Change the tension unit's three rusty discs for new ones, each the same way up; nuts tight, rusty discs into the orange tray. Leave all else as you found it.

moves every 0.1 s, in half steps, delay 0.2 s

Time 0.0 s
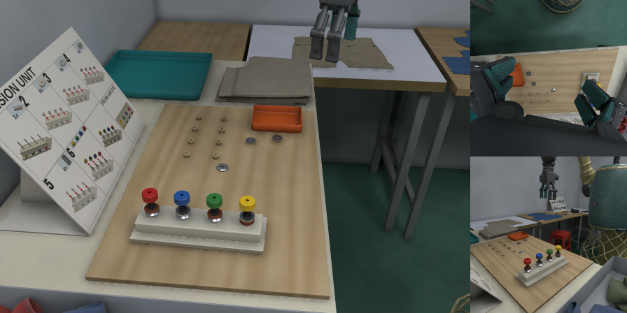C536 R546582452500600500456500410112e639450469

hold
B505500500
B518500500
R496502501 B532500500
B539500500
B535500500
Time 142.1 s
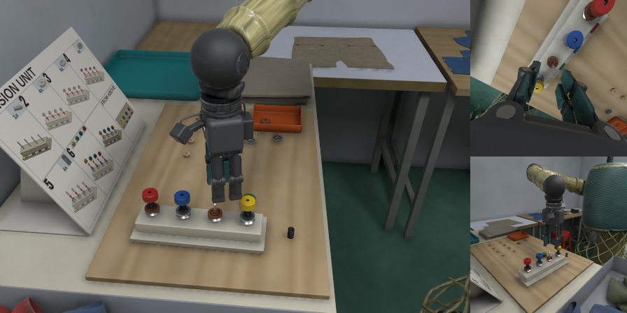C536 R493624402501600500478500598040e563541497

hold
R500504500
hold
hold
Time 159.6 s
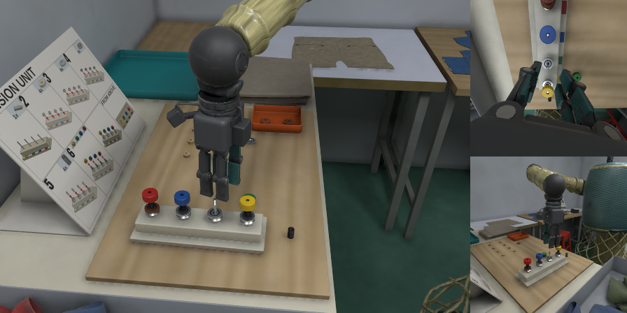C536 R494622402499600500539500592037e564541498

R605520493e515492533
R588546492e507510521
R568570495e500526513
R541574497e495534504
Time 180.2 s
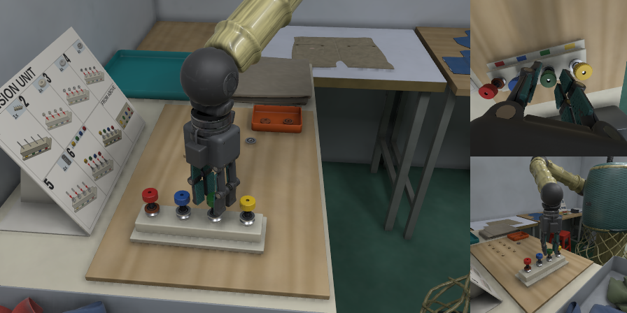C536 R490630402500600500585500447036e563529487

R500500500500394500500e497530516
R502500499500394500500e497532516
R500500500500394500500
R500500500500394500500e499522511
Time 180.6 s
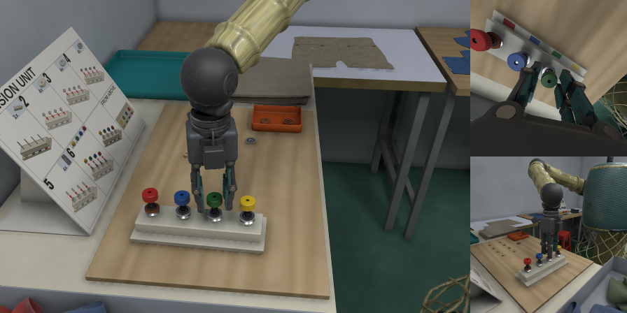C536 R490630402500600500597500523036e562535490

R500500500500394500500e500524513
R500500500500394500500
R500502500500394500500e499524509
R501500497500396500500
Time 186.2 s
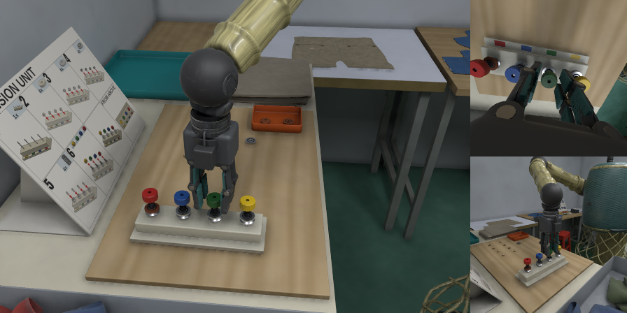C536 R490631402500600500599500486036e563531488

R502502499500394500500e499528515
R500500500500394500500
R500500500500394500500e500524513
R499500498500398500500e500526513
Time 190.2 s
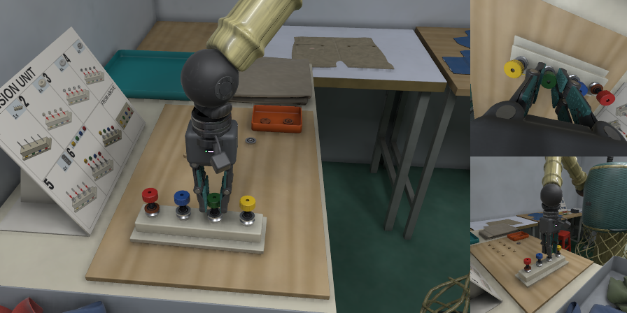C536 R490631402500600500400500507023e570501455

R500500500500434500500e486532555
R500500500500408500500
R499500498500396500500e487538551
R499500498500394500500
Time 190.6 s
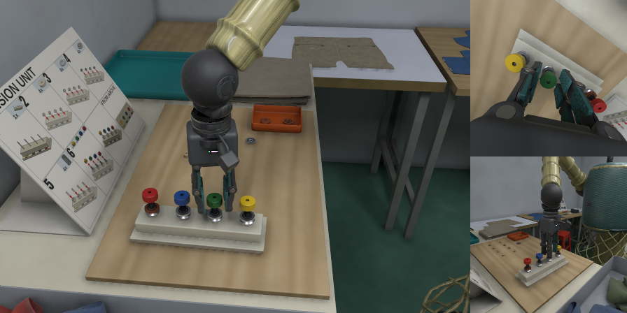C536 R490631402500600500402500480035e568506463

R499502503500394500500e488542546
R500500500500392500500
R500500500500394500500e492538539
R502500499500394500500
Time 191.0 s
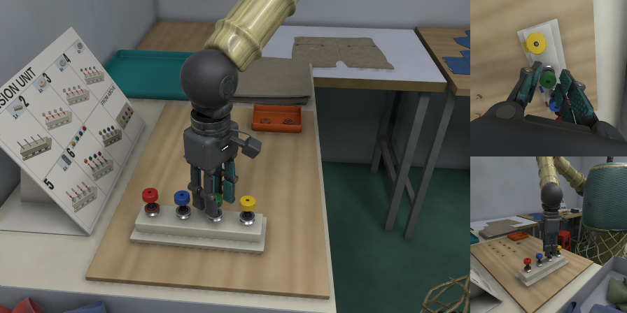C536 R490631402500600500445500416035e566514473

R502500499500394500500e492540534
R502500499500392500500
R500500500500394500500e494536527
R500500500500396500500
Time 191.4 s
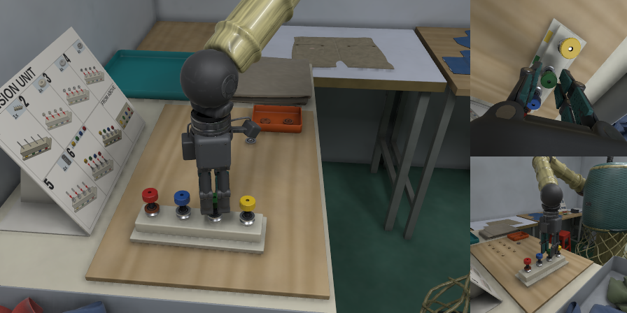C536 R490631402500600500522500402035e564522481

R500500500500400500500
R499500498500404500500
R499500498500402500500
R500500500500396500500e499524515
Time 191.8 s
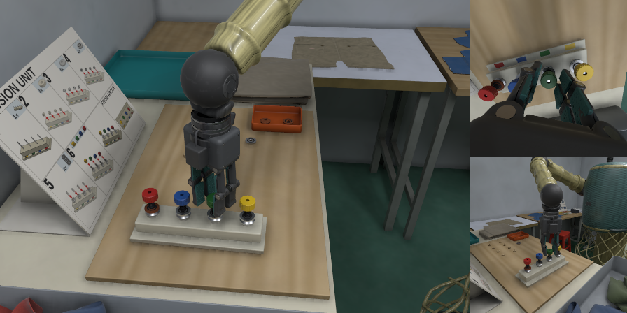C536 R490631402500600500584500446035e563528486

R501500502500394500500
R502500499500394500500e497530518
R501500497500394500500
R502502499500392500500e499528515
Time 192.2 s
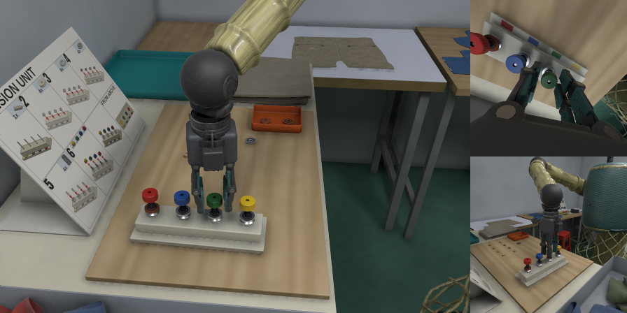C536 R490631402500600500598500519035e563533489

R500500500500394500500
R500500500500398500500e500524513
R500500500500398500500e497528511
R500500500500398500500
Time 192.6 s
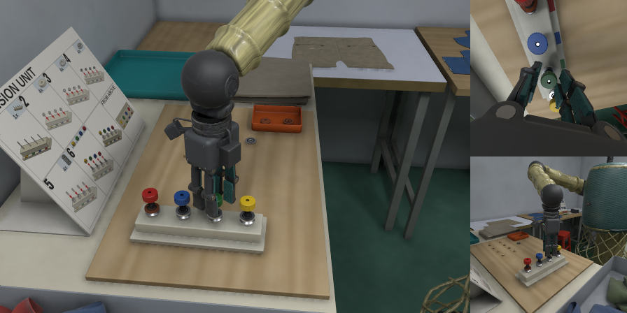C536 R490631402500600500555500584035e562538491

R500500500500422500500e500514506
R501500497500462500500
R500500500500490500500
hold
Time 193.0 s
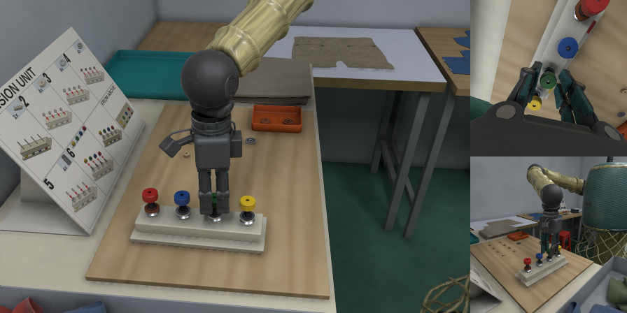C536 R490631402500600500488500599035e562543493

R500500500500500500482
hold
hold
hold
hold
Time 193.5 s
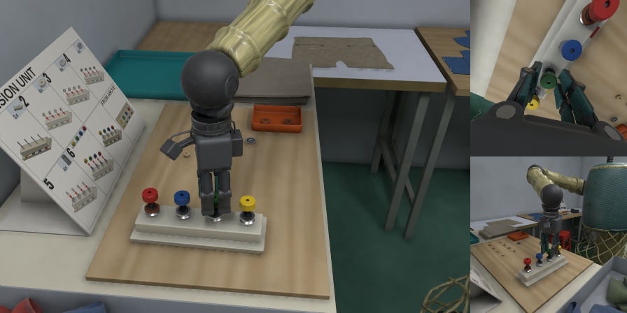C536 R490631402500600500483500599035e562543493

hold
hold
hold
hold
hold
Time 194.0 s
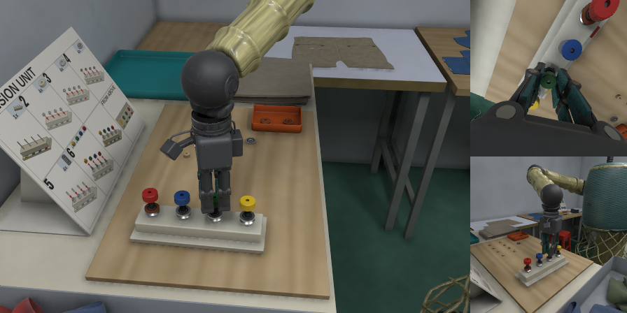C536 R490631402500600500483500599024e562543493

R500498500500544500504e502490499
R500500500500588500500e500486494
R500498500500604500500
R500498500500604500500e501478491
R500498500500602500500
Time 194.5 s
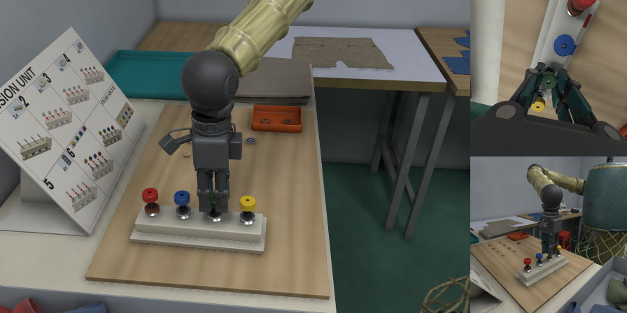C536 R490631402500600500515500599024e562542493

R500498500500604500500e501478489
R500498500500606500500
R500498500500606500500e501472485
R500498500502604499500e503472484
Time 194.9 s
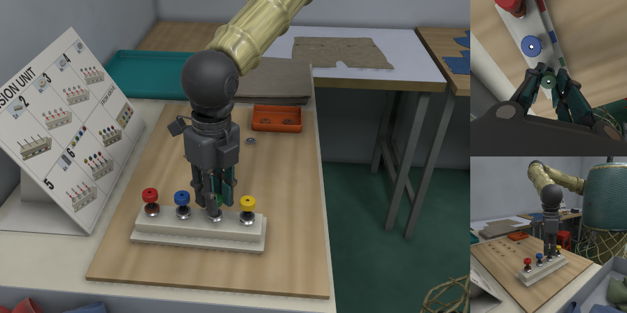C536 R490631402500600500580500560024e562537491

R500498500502604499500
R500498500502606499500e504468480
R499498498502608499500
R499498498500608500500e503470476
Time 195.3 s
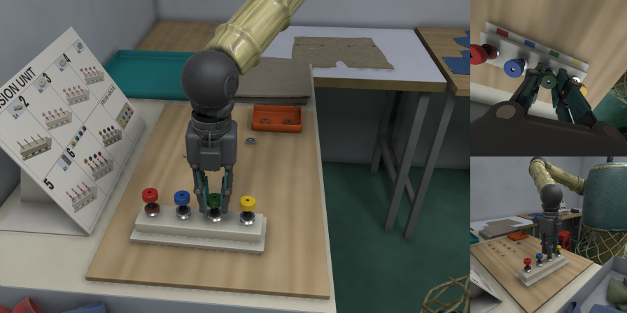C536 R490631402500600500599500486024e563530487

R499498498500610500500
R499500498500610500500e506466473
R499500498500610500500e505466471
R499500498500610500500
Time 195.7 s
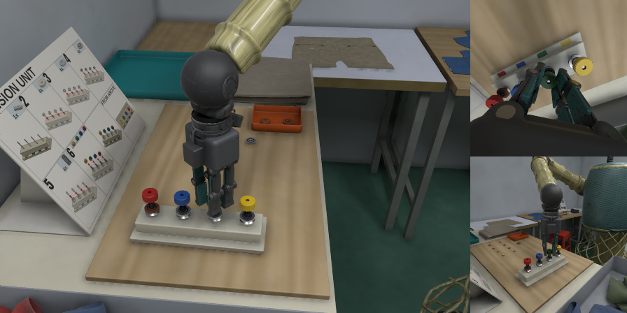C536 R490631402500600500558500419024e564523483

R500500500502610499500e507464464
R500500500502600499500
R499500498500582500500
R499500498500570500500e505476471
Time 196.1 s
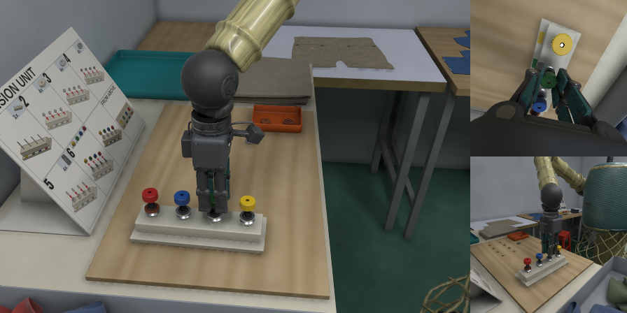C536 R490631402500600500480500402024e565516476

R499498498502568499500
R499498498502558499500
R499498498500540500500e505488484
R499498498500528500500
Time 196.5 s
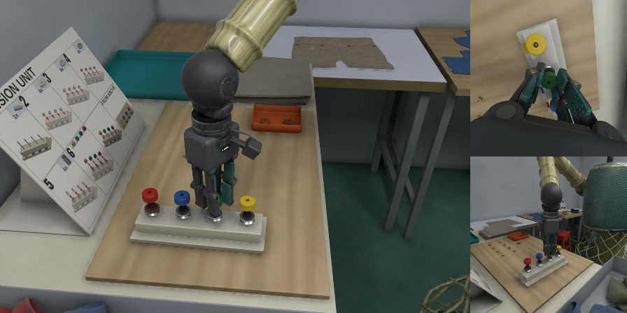C536 R490631402500600500431500428024e567510469

R500500500500494500500
hold
hold
hold
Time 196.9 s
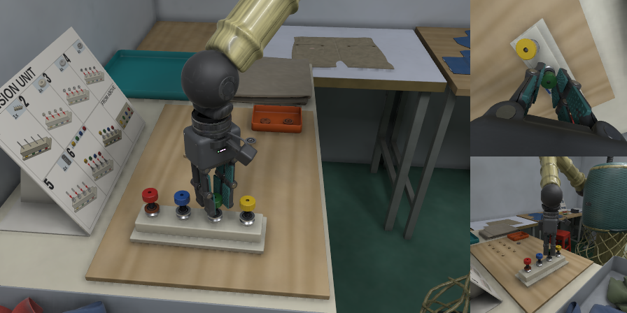C536 R490631402500600500419500441024e567508467

hold
R500500500500500500515
R500500500500500500513
hold
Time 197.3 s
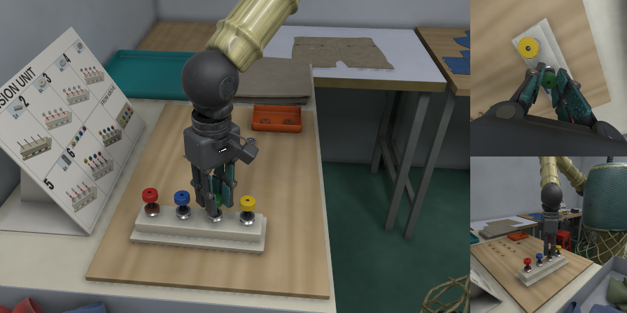C536 R490631402500600500422500438024e567509467

hold
hold
hold
R500492500
R500482500
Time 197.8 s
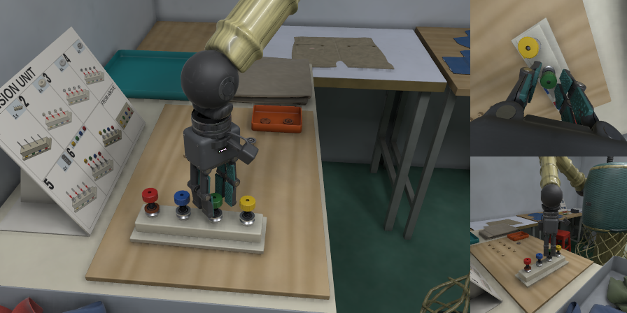C536 R490631402500600500422500438037e567509467

R500472500
R498468501500504500505
R485464501500520500500
R469466502500542500500e503490482
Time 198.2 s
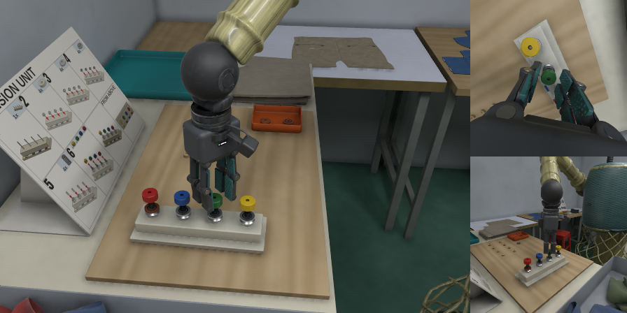C536 R490627402500600500421500438037e568507467

R441478505500564500500e490512470
R416490509500578500500e477544474
R411500510500586500500e467570488
R417504510500584500500e472568484
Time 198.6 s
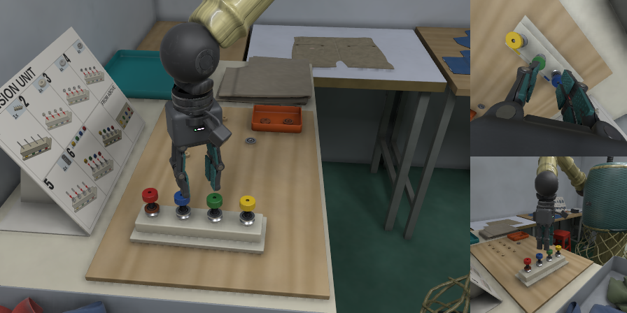C536 R480621403500600500404500471042e568505464

R432506510500572500500e477554470
R447508505501556502500e484540465
R465512501501534504500e490528476
R482514502501514502500
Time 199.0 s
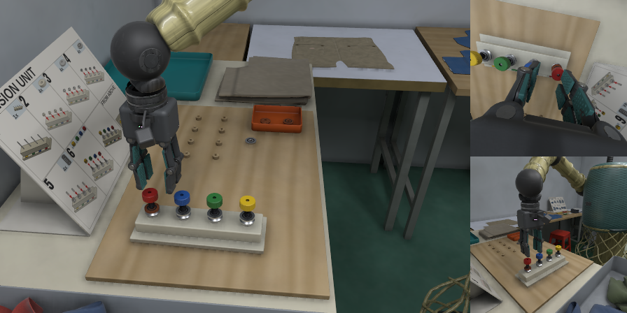C536 R464622405501600499404501527042e562519459

R492508501
hold
hold
hold
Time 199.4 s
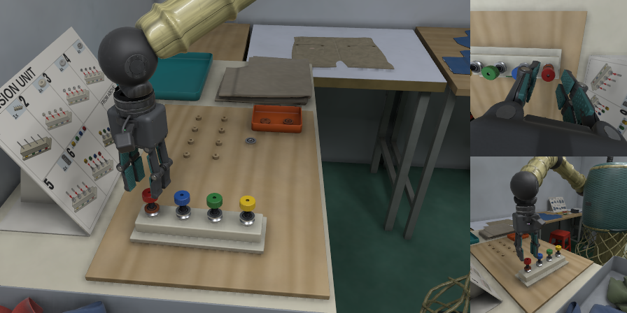C536 R460624405500600499407501537042e561524456

R501514504
R501528504
R503532501
R502524499
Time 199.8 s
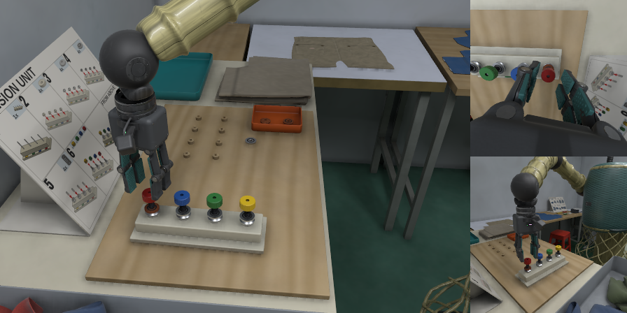C536 R460626406500600500407500537042e561525456

R502512499
R500502500
hold
R500498500500500500476
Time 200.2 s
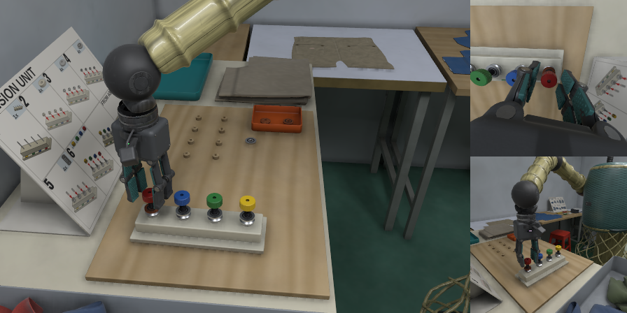C536 R460630406500600500407500537042e560527455

hold
hold
hold
hold
hold
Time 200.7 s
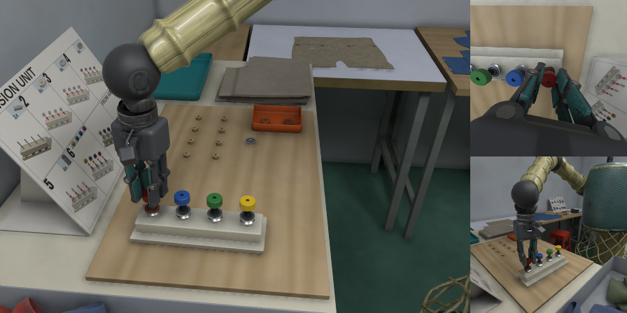C536 R460630406500600500407500537024e560527455

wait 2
R502500499500458500500e494522532
R502500499500414500500
R501500502500396500500e494528533
R500500500500396500500
R502500499499396498500e497524522
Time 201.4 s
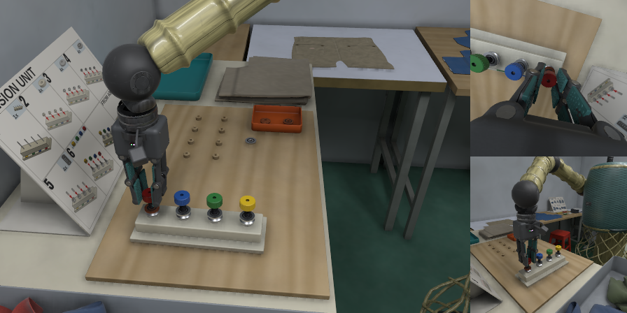C536 R460630406500600500400500507023e559530460

R502500499499396498500
R502500499499396498500e497526522
R502500499499396498500
R502500499499394498500
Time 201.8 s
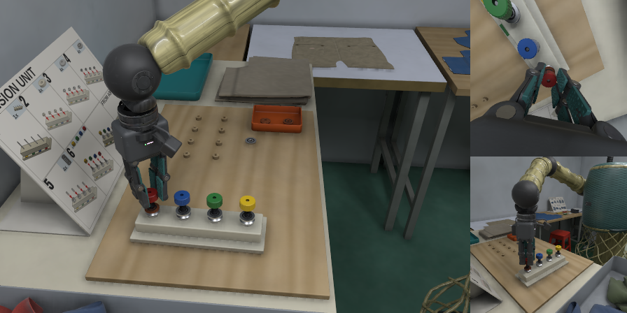C536 R460630406500600500424500434023e558534464

R502500499499394498500e499522515
R502500499500396500500
R502500499500396500500e496522514
R502500499500396500500
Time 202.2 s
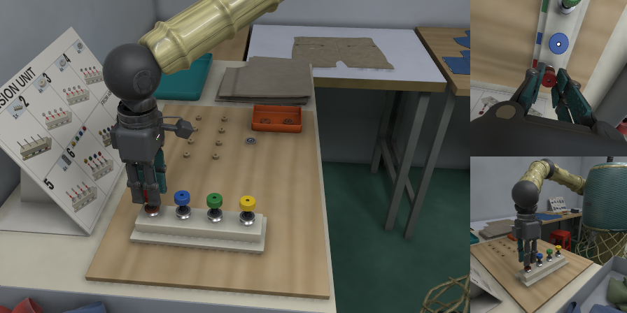C536 R460630406500600500493500400023e558539468

R502500499499396498500e499520509
R502500499499396498500
R502500499500396500500e500518513
R503500501500396500500
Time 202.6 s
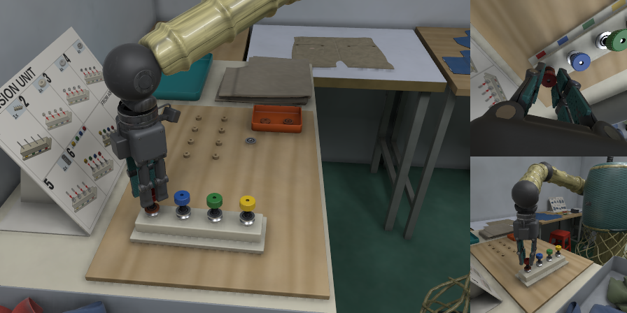C536 R460630406500600500565500424023e557543471

R500500500500396500500e499520509
R500500500500396500500
R500500500500396500500e501516508
R500500500500396500500
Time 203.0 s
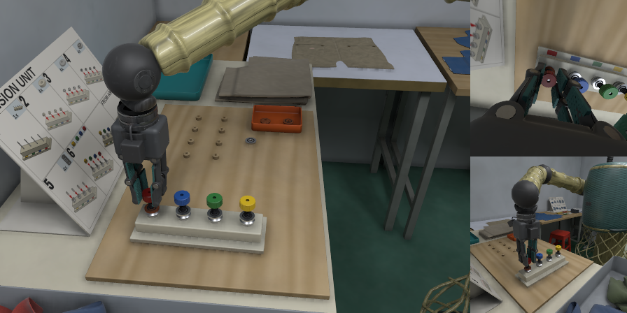C536 R460630406500600500600500492023e557546472

R500500500500396500500e501516508
R500500500500396500500
R500500500500396500500e500514506
R500500500500396500500
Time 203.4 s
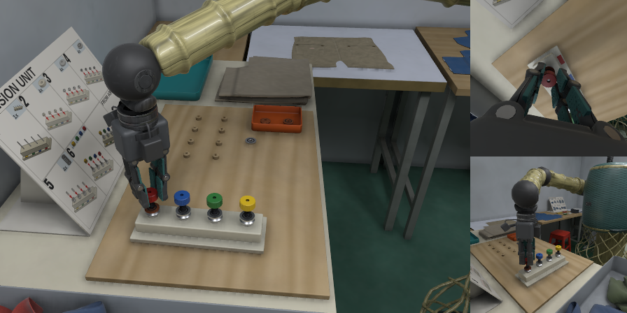C536 R460630406500600500577500564023e557550474

R500500500500402500500e499514504
R500500500500440500500
R500500500500478500500
hold
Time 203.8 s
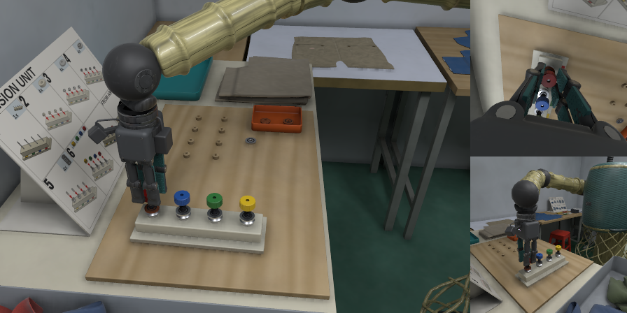C536 R460630406500600500511500599023e557552475

hold
R501500502500516500514
R501500502500534500512
R500500500500564500500e502494499
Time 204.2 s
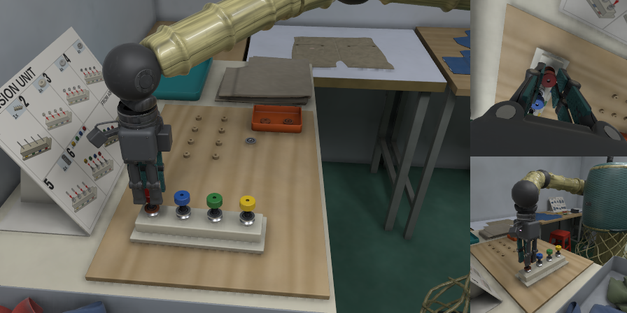C536 R460630406500600500501500600023e557553475

R500500500500590500500
R500500500500602500500e501488496
R499498498500604500500
R501500497500604500500e500490494
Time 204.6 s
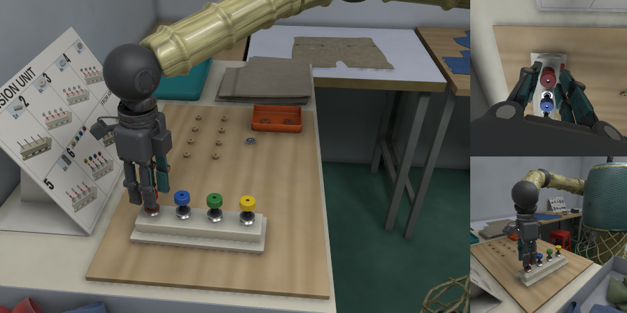C536 R460630406500600500545500589035e557551474

R502498499500604500500
R502500499500604500500e501490496
R500498500500604500500
R500498500500604500500e502484493
